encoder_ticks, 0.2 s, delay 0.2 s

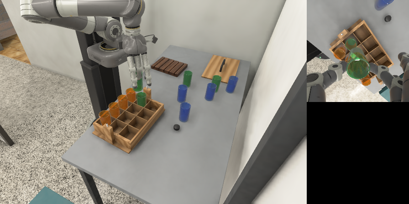R joints 95 65 112 126 -95 108 33, 418 -149 257, 6 -3 -100, 85 -53 6, 44, tips 0 -35 175, 30 98 175, 0 33 177, -30 95 176. Torso joints 780. Base. Camera 968 -676 741, -49 57 -66, 76 65 0
3132,2783,3319,3481,966,3282,2426,44,0,-35,175,30,98,175,0,33,177,-30,95,176,780,0,0,2048

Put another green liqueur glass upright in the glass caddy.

3148,2834,3216,3506,894,3210,2408,30,0,-11,168,30,95,176,0,-2,164,-30,95,176,780,0,0,2048
